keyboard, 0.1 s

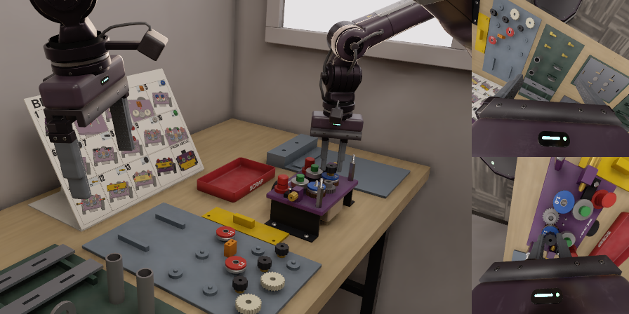R 235 431 1027, 0 100 0, -99 0 16, 24. L -154 237 550, 11 99 9, -22 11 -97, 110. Base. Camera 541, 1 38 93, 100 -3 0

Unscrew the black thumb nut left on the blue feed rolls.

R> z14
